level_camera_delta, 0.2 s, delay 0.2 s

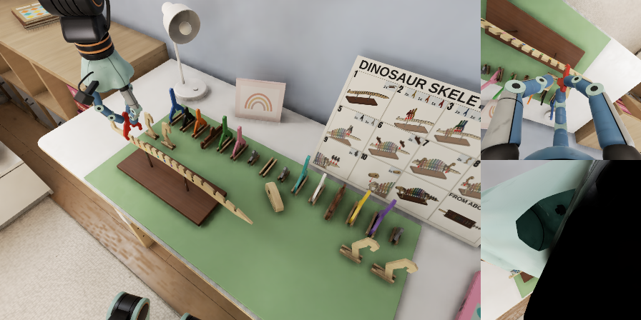R -255 401 458, 1 100 1, -81 0 58, 18, tips 0 -23 146, 13 6 149, -13 7 148. Base. Camera 600, 0 78 63, 100 0 0

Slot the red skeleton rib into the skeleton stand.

R497524501500500501485t500501500i496499499m504499498 B500500500
